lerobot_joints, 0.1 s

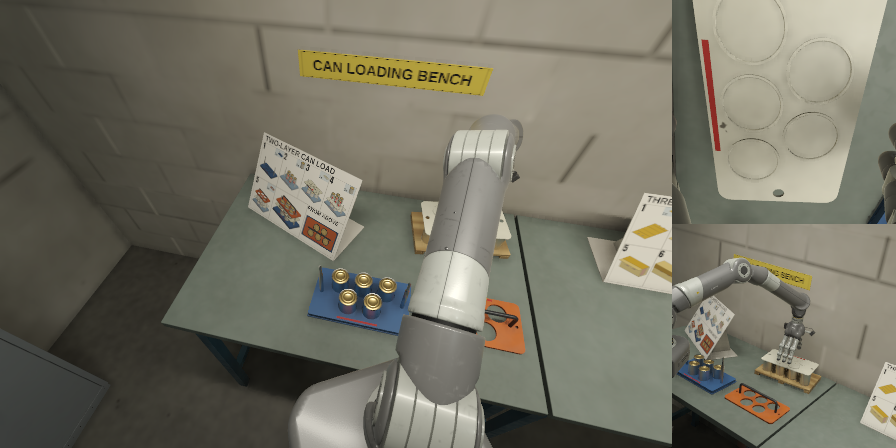R joints 34 64 -19 58 -1 72 128, 585 -494 148, 0 0 -100, -94 34 0, 152, tips 0 -98 172, 30 97 175, 0 97 174, -30 96 175. Torso joints 913. Base. Camera 14 134 928, 62 -18 -76, -28 -96 0
{"j1.pos": 34.0, "j2.pos": 64.1, "j3.pos": -19.1, "j4.pos": 57.7, "j5.pos": -0.5, "j6.pos": 71.7, "j7.pos": 127.7, "grip.pos": 100, "thumb_x.pos": 0.0, "thumb_y.pos": -98.1, "thumb_z.pos": 172.2, "index_x.pos": 30.3, "index_y.pos": 96.6, "index_z.pos": 174.6, "middle_x.pos": 0.0, "middle_y.pos": 96.7, "middle_z.pos": 174.2, "ring_x.pos": -30.3, "ring_y.pos": 96.3, "ring_z.pos": 174.7, "t1.pos": 912.6, "forward.pos": 0.0, "left.pos": 0.0, "turn_left.pos": 0.0}

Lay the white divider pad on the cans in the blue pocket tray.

{"j1.pos": 34.0, "j2.pos": 63.9, "j3.pos": -19.0, "j4.pos": 58.2, "j5.pos": -0.3, "j6.pos": 71.1, "j7.pos": 127.6, "grip.pos": 100, "thumb_x.pos": 0.0, "thumb_y.pos": -98.9, "thumb_z.pos": 171.9, "index_x.pos": 30.3, "index_y.pos": 96.3, "index_z.pos": 174.8, "middle_x.pos": 0.0, "middle_y.pos": 97.1, "middle_z.pos": 174.1, "ring_x.pos": -30.3, "ring_y.pos": 96.9, "ring_z.pos": 174.7, "t1.pos": 912.6, "forward.pos": -0.1, "left.pos": 0.0, "turn_left.pos": 0.0}
